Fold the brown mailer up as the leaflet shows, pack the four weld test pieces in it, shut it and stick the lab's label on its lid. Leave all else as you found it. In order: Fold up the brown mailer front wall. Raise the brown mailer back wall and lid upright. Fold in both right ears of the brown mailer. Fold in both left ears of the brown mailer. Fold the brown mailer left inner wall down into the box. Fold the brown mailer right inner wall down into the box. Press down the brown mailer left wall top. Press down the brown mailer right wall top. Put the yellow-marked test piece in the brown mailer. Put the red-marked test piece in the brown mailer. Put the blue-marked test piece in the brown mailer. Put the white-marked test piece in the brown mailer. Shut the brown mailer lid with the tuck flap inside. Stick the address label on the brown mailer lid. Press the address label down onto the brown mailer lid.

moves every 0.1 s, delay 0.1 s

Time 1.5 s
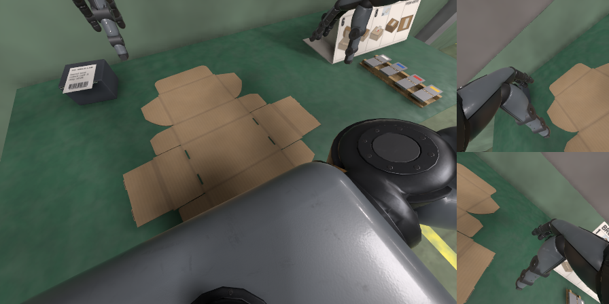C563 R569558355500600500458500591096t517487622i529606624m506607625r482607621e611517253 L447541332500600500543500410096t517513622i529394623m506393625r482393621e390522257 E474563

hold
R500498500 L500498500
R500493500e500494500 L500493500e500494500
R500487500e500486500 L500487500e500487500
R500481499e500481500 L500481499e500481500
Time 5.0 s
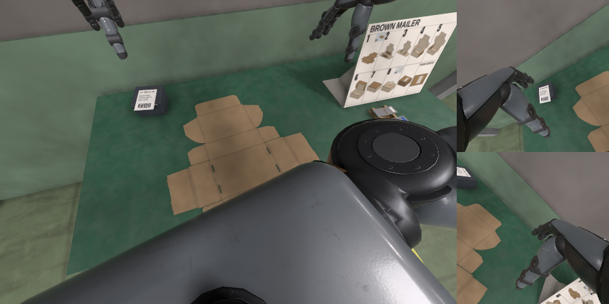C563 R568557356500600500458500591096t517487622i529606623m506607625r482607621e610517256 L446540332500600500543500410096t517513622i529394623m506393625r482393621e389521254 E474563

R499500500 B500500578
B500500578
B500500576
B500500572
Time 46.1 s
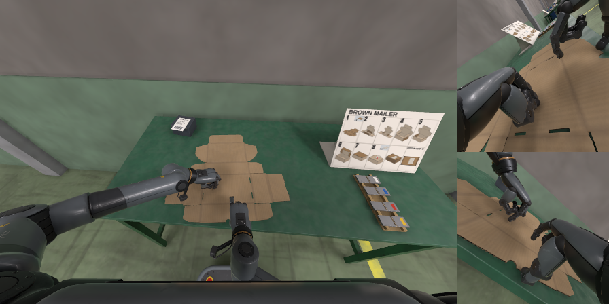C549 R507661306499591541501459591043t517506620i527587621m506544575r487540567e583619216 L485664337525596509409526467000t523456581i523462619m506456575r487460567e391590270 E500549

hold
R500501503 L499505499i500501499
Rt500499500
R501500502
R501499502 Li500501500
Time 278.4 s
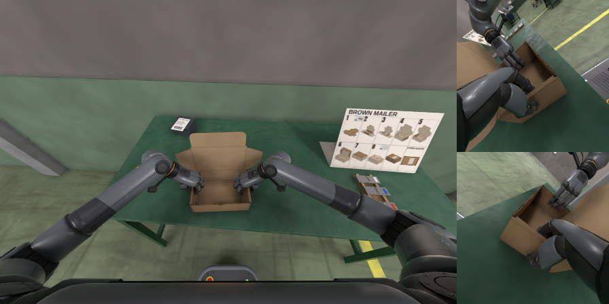C549 R522662329499600500400499497020t517536622i526573624m506573623r485573621e604597269 L463653325500600500400500499003t517463623i524443624m506443625r486442620e392601253 E500549

R500499501500501505500
R501499501499501507500
R501500501499500507500
R501500501500500506500
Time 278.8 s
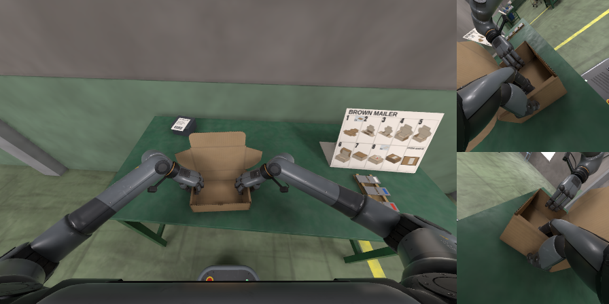C549 R522661329491600499400491497017t517539621i526572624m506573624r485572620e605597267 L463653325500600500400500499003t517463623i524443624m506443624r486442620e392601253 E500549

R500500501500500504500t503521491
hold
R499500501500500501500
hold
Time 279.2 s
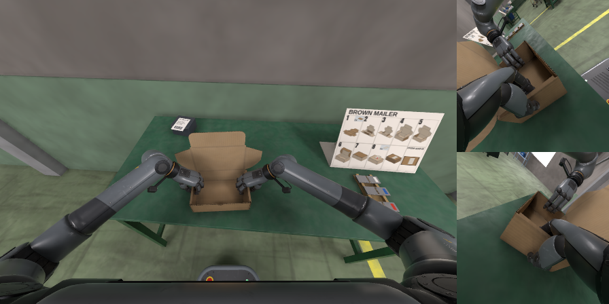C549 R523662329487599500401487497016t516540621i526572624m506573624r485572620e606598265 L463653325500600500400500499003t517463623i524443624m506443624r486442620e392601253 E500549

Rt504519492m500495498r500496499
hold
hold
hold
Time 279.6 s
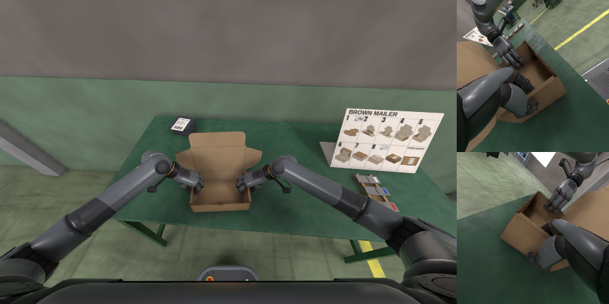C549 R523662329487599500401487497015t517540621i526571624m506572623r485572620e606598265 L463653325500600500400500499003t517463623i524443624m506443624r486442620e392601253 E500549

Rt503520492i499485496m500494499
hold
R499500501500500501500
R500500501499500502500
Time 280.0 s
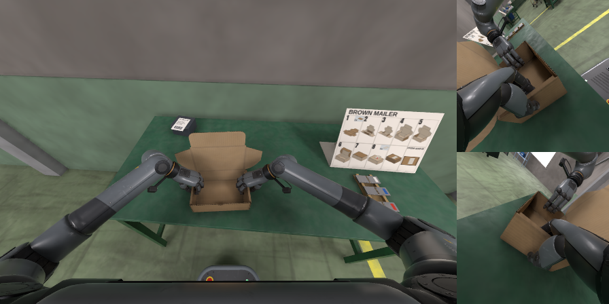C549 R523662329487599500401487497013t516541621i526570624m506571624r485571620e606598265 L463653325500600500400500499003t517463623i524443624m506443624r486442620e392601253 E500549

R500500501499500502500
R501500501500500502500i499485496m500493498r500496500
R501500501500500502500
R502500501500500502500
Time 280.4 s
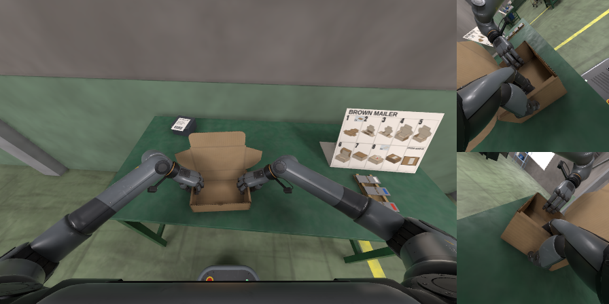C549 R523661329484599499401484497011t516543621i526569624m506570623r485570621e606598265 L463653325500600500400500499003t517463623i524443624m506443624r486442620e393601253 E500549

R502500501499500502500t504518492i499485496r500495499
R502500501499500502500
R502500501
R503500501500500501500
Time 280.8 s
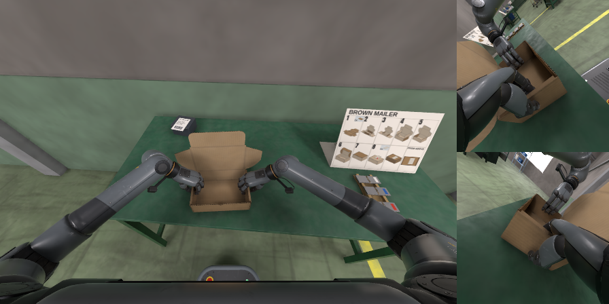C549 R524661329482598499402482497007t517544620i525568624m506569623r485569620e606598264 L463653325500600500400500499003t517463623i524443624m506443624r486442620e393601253 E500549

hold
Rt503516493i499485495m500494498r500495499
R502500501500500501500
hold
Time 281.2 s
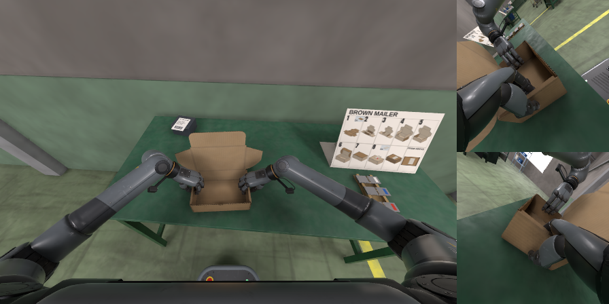C549 R524662329481598499402481497006t517545620i525567624m506568623r486568620e607598264 L463653325500600500400500499003t517463623i524443624m506443624r486442620e393601253 E500549

Lr499502499
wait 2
R500500501500500497500 Lr499501500
R499501502501501492500
R498502501501500490500
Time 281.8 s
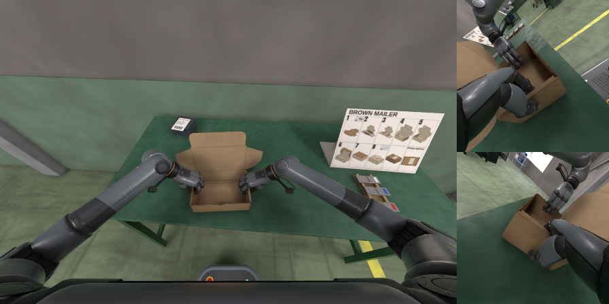C549 R524662329486599499401486497005t517545620i525566623m506567623r486567620e606597265 L463653325500600500400500499003t517463623i524443624m506443624r486442620e393601253 E500549

R498503501500500491500t503516493m500496499
R498502501500500493500
R498502501500500495500 Lr499502499
R499502501i499487496m500496499
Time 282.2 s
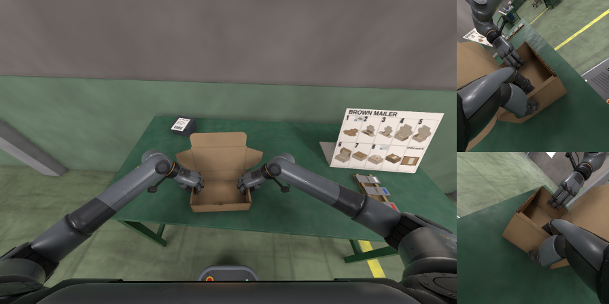C549 R524662329498600500400498497004t517545621i525565623m506566623r486567620e605597268 L463654325500600500400500499003t517463623i524443624m506443624r486442620e393601254 E500549

hold
hold
R498502501t501509497i500494499m500498500r500499500 Lr499501500
R498501501500500499500t500501500i500501500m500501500r500501500
R498501501t500499500
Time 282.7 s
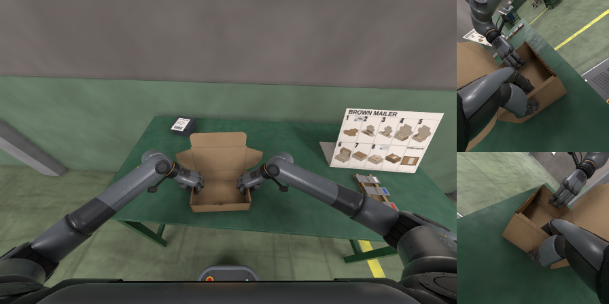C549 R523662329499600500400499497005t516544621i525565623m506566623r486566620e605597268 L463654326500600500400500499003t517463623i524443624m506443624r486442620e392601254 E500549

R497501501t500499500i500502500m500502500r500502500
R496500501t500499499i500502500m500503500r500503500 L499507499
R497499501t500499499i500503500m500503500r500503500
R497499501t500485501i501510501m500509501r499509500
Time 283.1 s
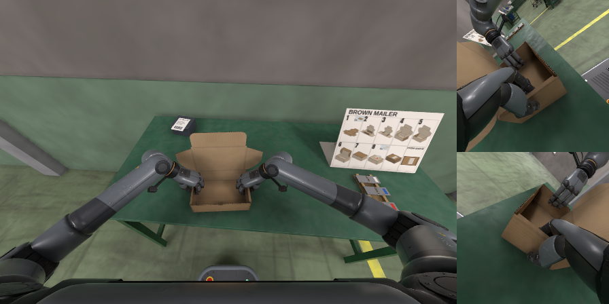C549 R523662329500600500400500497011t516540622i525567623m506569623r485569620e605597269 L463654325500600500400500499003t517463623i524443624m506443624r486442620e393601253 E500549

R497498501500500499500t501472501i501516501m500515501r499513501
R498493501t501470500m500513501r499512501
R499489501t500484500i501507500m500507500r499506501
R500486501t500496500i500501500m500500501r500500499
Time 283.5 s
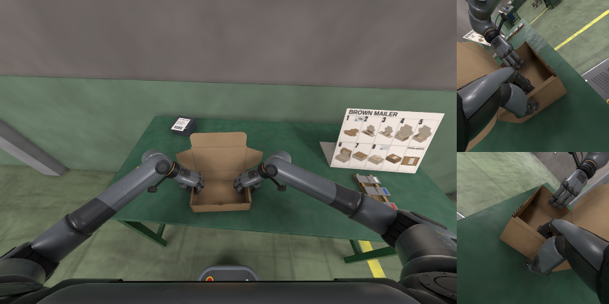C549 R522660329501600500400501497052t517514623i527582625m506583624r484582621e605596269 L463654325500600500400500499003t517463623i524443624m506443624r486442620e393601253 E500549

R500486501t500502501i500497500m500497500r500498500
R499487501
R499488501m500498500
R499493501
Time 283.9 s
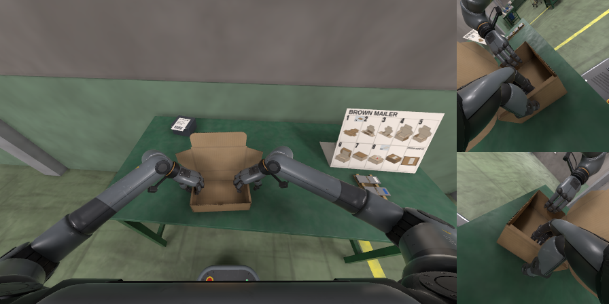C549 R522654329501600500400501497050t517513623i527581624m506580624r484580621e606594270 L463654325500600500400500499003t517463623i524443624m506443624r486442620e393601254 E500549

hold
hold
hold
L499502500t502486496i500509497m500504499
L498503500499499500500t499500500i500501500m500501500r500501500
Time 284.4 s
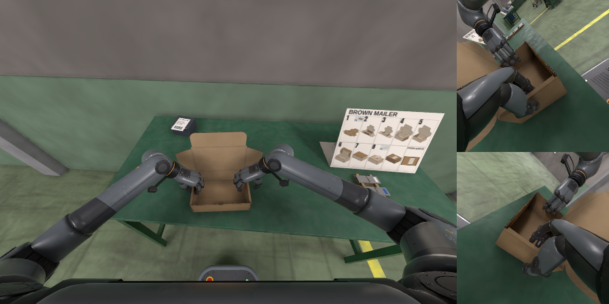C549 R522653329501600500400501497050t517514624i527580624m506580624r484580621e606594270 L463653325500600499400500499004t517463623i524443625m506443625r486442620e393601254 E500549

L498503499t500501500i500499500m500499500r500499500
L498499499500499500500t500501500i500498500m500498500r500498500
L498491499t500501499m500498499r500497500
L498483499t500502499i500498499m500497499r500497500
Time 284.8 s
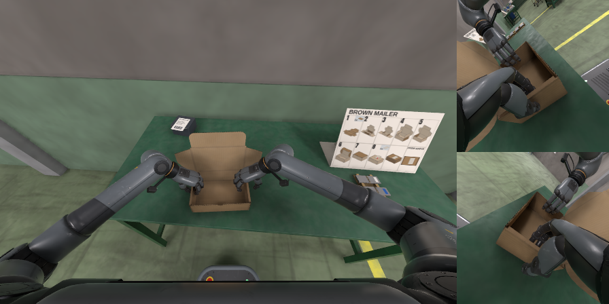C549 R522653329501600500400501497050t517514624i527580624m506580624r484580621e606594269 L462652325500600499400500498009t517466623i525440625m506440625r486440620e392601252 E500549

L499480499t500509500i501491500m500492500r499491500
L498481499t500514500i501487500m500487500r499490500
L494488499t500514501i501487500m500487500r499489501
R500500500 L490496499i501492500r499492501
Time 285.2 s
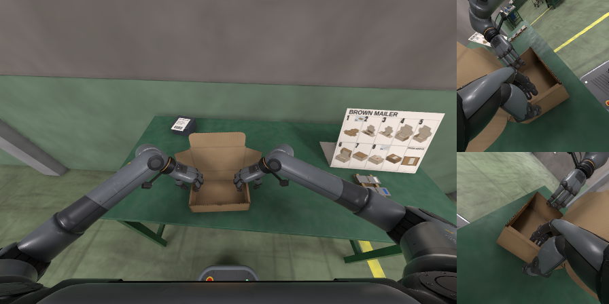C549 R522653329501600500400501497050t517514624i527580624m506580624r484580621e606594269 L461644325500600499400500498032t517477623i526429625m506429624r485430620e390598252 E500549

L487500498
L487500498r500497500
L492499499
hold
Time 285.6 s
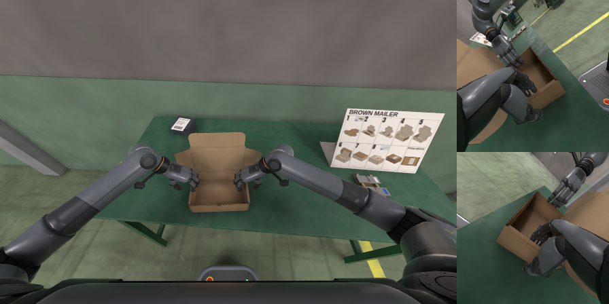C549 R522653329501600500400501497050t517514624i527580624m506580624r484580621e607594269 L456644324500600499400500498040t516482624i526425625m506425624r485425621e388597250 E500549

hold
hold
L500501500
L500503500
L500505499
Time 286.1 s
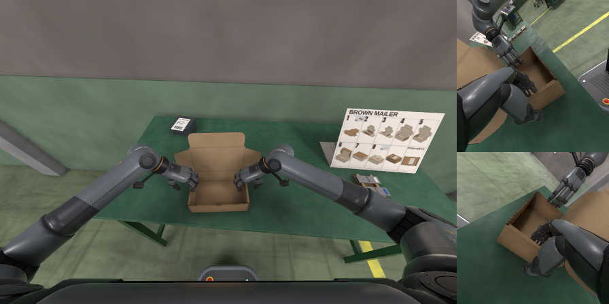C549 R522653329501600500400501497050t517514624i527580624m506580624r484580621e606594269 L456645324500600499400500498040t516482624i526425625m506425624r485425621e388597250 E500549

L500506499
L499506499m500500501
L499505500
L500505500
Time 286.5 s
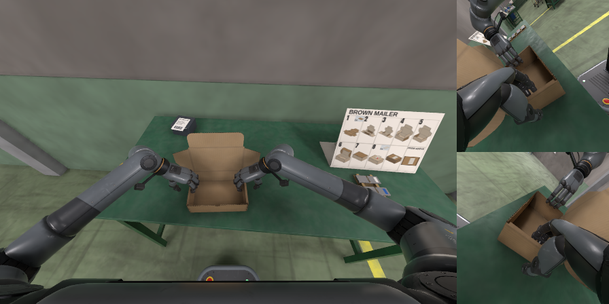C549 R522653329501600500400501497050t517514624i527580624m506580624r484580621e606594269 L456647324500600499400500498041t516482624i526425625m506425625r485425621e388597250 E500549

L501505500
L500503500
L500501501
hold
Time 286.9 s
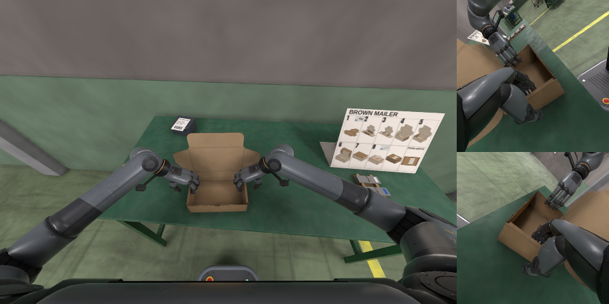C549 R522653329501600500400501497050t517514624i527580624m506580624r484580621e606594269 L456648324500600499400500498040t516482624i526425625m506425625r485425621e389598250 E500549

L500500500
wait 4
L500499499
hold
hold
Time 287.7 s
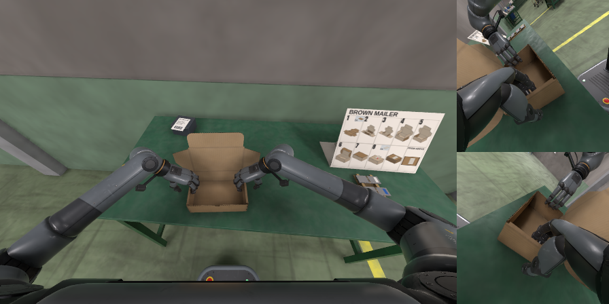C549 R522653329501600500400501497050t517514624i527580624m506580624r484580621e606594269 L456648324500600499400500498040t516482624i526425625m506425625r485425621e389598250 E500549

hold
L500495500
L501489500
L501486500
L500487500
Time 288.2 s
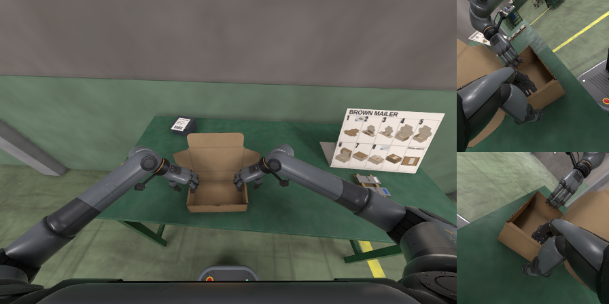C549 R522653329501600500400501497050t517514624i527580624m506580624r484580621e606594269 L456645324500600499400500498040t516482624i526425625m506425625r485425621e388597250 E500549

L495491500
L490496500
L492499499
hold
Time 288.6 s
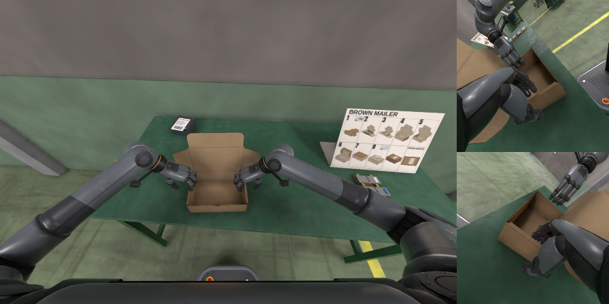C549 R522653329501600500400501497050t517514624i527580624m506580624r484580621e606594269 L454642324500600499400500498040t516482624i526425625m506425625r485425621e386595249 E500549

L500500500
hold
hold
hold
L500501500
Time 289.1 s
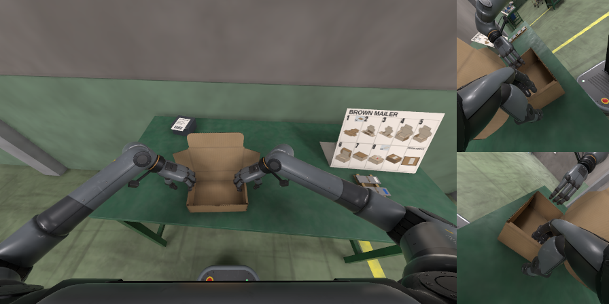C549 R522653329501600500400501497050t517514624i527580624m506580624r484580621e606594269 L454642324500600499400500498040t516482624i526425625m506425625r485425621e387595249 E500549

L500503500
L500504500
L500505500
L500505499
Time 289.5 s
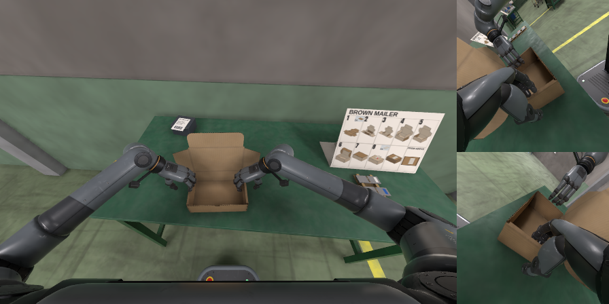C549 R522653329501600500400501497050t517514624i527580624m506580624r484580621e606594269 L453643324500600499400500498040t516482624i526425625m506425625r485425621e387595249 E500549

L500504499
L500506499m500499500
L499507499
L499508499
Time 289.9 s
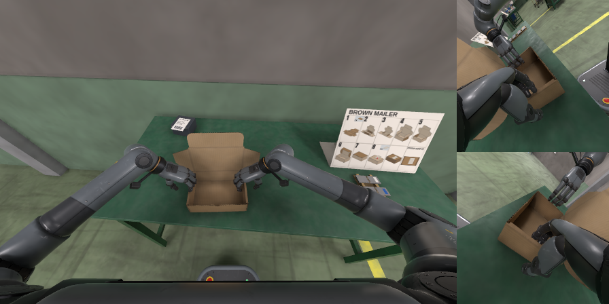C549 R522653329501600500400501497050t517514624i527580624m506580624r484580621e606594270 L454644324501600500400501498039t516482624i526426624m506426624r485425621e387596249 E500549

L498510499
L499500500500500501500m500497502
Li500498501
Lm500497501
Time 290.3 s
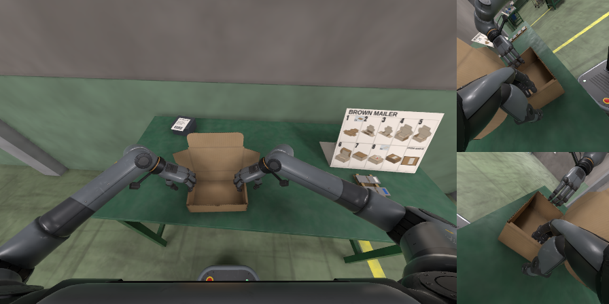C549 R522653329501600500400501497050t517514624i527580624m506580624r484580621e606594269 L454644324501600500400501498040t516482624i526425625m506426624r485425621e387596249 E500549

Li500499500m500497501
Li500501500
hold
R500498500 L499500499
R499491500 L499496499499500501500
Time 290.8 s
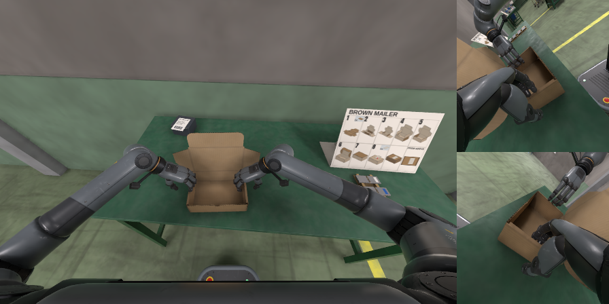C549 R522653329501600500400501497050t517514624i527580624m506580624r484580621e607594269 L454644324501600500400501498040t516482624i526425625m506425624r485425621e387596249 E500549

R499486499 L500492499m500498501
R499484499500501500500 L500490499m500501500
R500484499 L500490499
R500483500 L500490500m500502499
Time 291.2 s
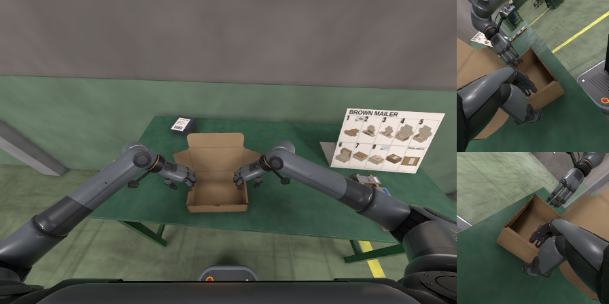C549 R522647329501600500400501498050t517514624i527580624m506580624r484580621e608592270 L453640323500600499400500498041t516482624i526425625m506423625r485425621e386594249 E500549

R501486500500500501500 L499492501
R506492500
R510497499 L500499500
R511499498
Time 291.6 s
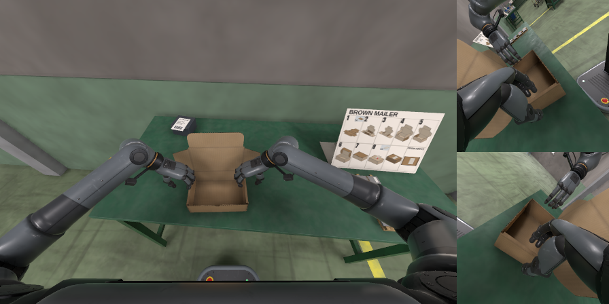C549 R523642329500600500400500498050t517514624i527580624m506580624r484580621e610589269 L453638323500600499400500498040t516482624i526425625m506425624r485425621e386594249 E500549

R509499497
hold
R501500500
hold
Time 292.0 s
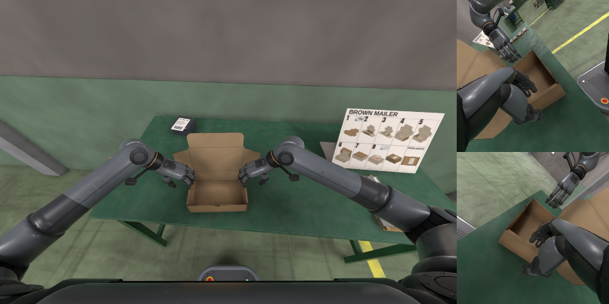C549 R526641328500600500400500498050t517514624i527580624m506580624r484580621e611589267 L453638323500600499400500498040t516482624i526425625m506425624r485425621e386594250 E500549

hold
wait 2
R501500499
hold
hold
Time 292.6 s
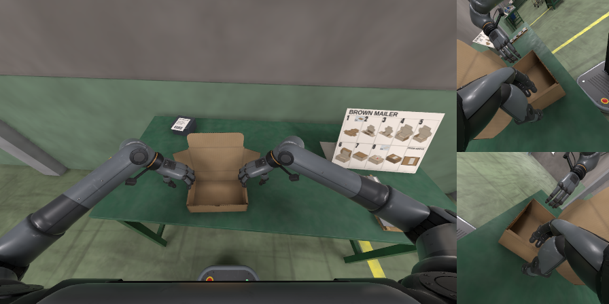C549 R526642328500600500400500498050t517514624i527580624m506580624r484580621e611589267 L453638323500600499400500498040t516482624i526425625m506425624r485425621e386594250 E500549

R500499500
hold
hold
R500502499
R499504499
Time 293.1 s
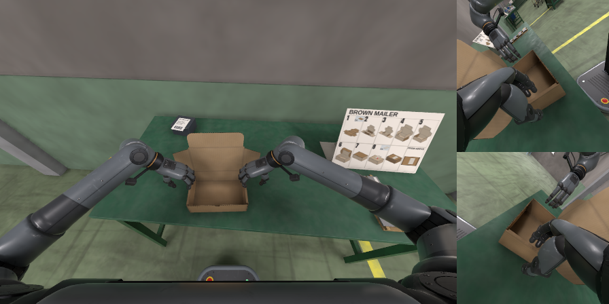C549 R526641328500600500400500498050t517514624i527580624m506580624r484580621e612588267 L453638323500600499400500498040t516482624i526425625m506425624r485425621e386594250 E500549

R499505500
R499505501
R500505500
R500504500
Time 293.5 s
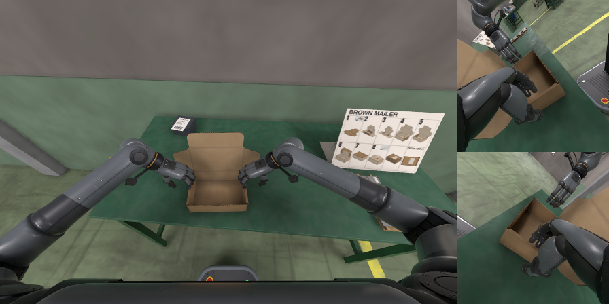C549 R526644328500600500400500498050t517514624i527580624m506580624r484580621e611589267 L453638323500600499400500498040t516482624i526425625m506425624r485425621e386594250 E500549

R501504500
R501506500
R502508500m500501501
R502509500
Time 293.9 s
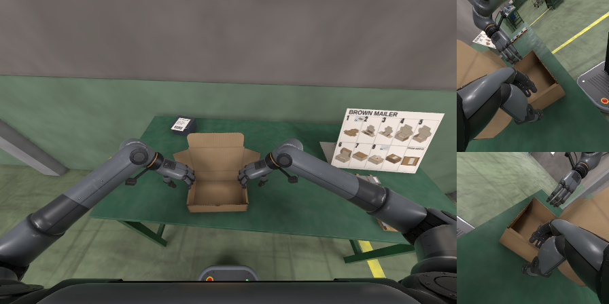C549 R526644328499600501400499498049t517514624i527580624m506579623r484580621e611590267 L453638324500600500400500498040t516482624i526425625m506425624r485425621e386594250 E500549

R500500501500500500500m500502502
R501500500499500499500
R501501500
hold
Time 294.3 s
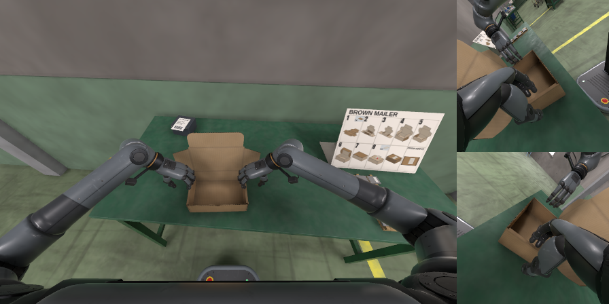C549 R526644328499600500400499498050t517514624i527580624m506581625r484580621e611590267 L453638323500600499400500498040t516482624i526425625m506425624r485425621e386594249 E500549

Rm500499500
hold
R501500500
R502496500500500499500
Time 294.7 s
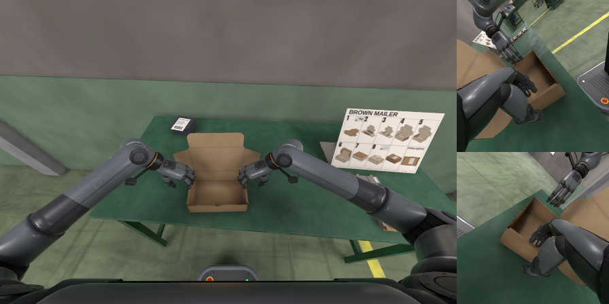C549 R526644328499600500400499498050t517514624i527580624m506581625r484580621e611590267 L453638323500600499400500498040t516482624i526425625m506425624r485425621e386594250 E500549

R504489500500501498500
R503485500
R503484500
R512487498499505500500
